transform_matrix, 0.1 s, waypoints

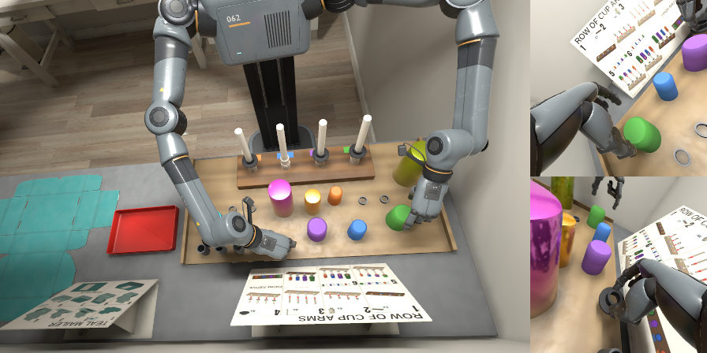R 658 -29 74, -9 8 -99, 46 89 3, 14, tips 16 26 123, 25 68 125, 6 44 65, -13 41 58. L 621 347 136, 1 0 -100, -94 34 -1, 53, tips 17 1 123, 28 -93 125, 6 -43 75, -13 -40 66. Base. Camera 848 23 948, -44 -9 -89, 9 99 -14
right matrix: -0.885 0.457 -0.087 0.658 0.451 0.889 0.080 -0.029 0.114 0.032 -0.993 0.074; gripper: 0.014; thumb: 0.016 0.026 0.123; index: 0.025 0.068 0.125; middle: 0.006 0.044 0.065; ring: -0.013 0.041 0.058
left matrix: -0.340 -0.940 0.012 0.621 -0.940 0.340 0.003 0.347 -0.007 -0.010 -1.000 0.136; gripper: 0.053; thumb: 0.017 0.001 0.123; index: 0.028 -0.093 0.125; middle: 0.006 -0.043 0.075; ring: -0.013 -0.040 0.066
base: 0.000 0.000 0.000

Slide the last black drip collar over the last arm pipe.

right matrix: -0.954 0.283 -0.099 0.657 0.277 0.959 0.062 -0.029 0.112 0.032 -0.993 0.155; gripper: 0.001; thumb: 0.018 0.037 0.120; index: 0.024 0.055 0.121; middle: 0.006 0.045 0.064; ring: -0.013 0.042 0.057
left matrix: -0.340 -0.940 0.012 0.622 -0.940 0.340 0.003 0.348 -0.007 -0.010 -1.000 0.136; gripper: 0.052; middle: 0.006 -0.043 0.074; ring: -0.013 -0.041 0.066
